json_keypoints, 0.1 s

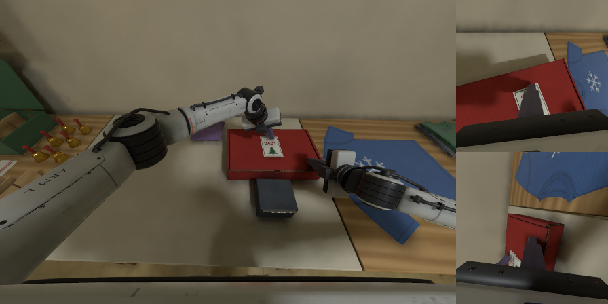R 484 -311 94, 76 -1 -64, -64 1 -76, 0. L 616 -186 98, 29 -49 -82, -22 -87 44, 0. Base. Head 0 50. Camera 146 0 549, 64 0 -76, 0 -100 0
{"right": {"points": [392.3, -310.1, 171.0, 490.6, -311.3, 101.4, 477.7, -311.1, 86.1]}, "left": {"points": [581.2, -126.8, 196.0, 614.0, -194.4, 101.9, 618.5, -177.0, 93.1]}, "base": [0.0, 0.0, 0.000], "head": [-0.001, 0.871]}

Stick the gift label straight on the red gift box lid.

{"right": {"points": [393.4, -310.1, 167.1, 491.6, -311.3, 97.4, 478.7, -311.1, 82.1]}, "left": {"points": [581.4, -126.5, 192.7, 614.0, -193.5, 98.2, 618.4, -176.1, 89.4]}, "base": [-0.2, 0.0, 0.000], "head": [-0.002, 0.870]}
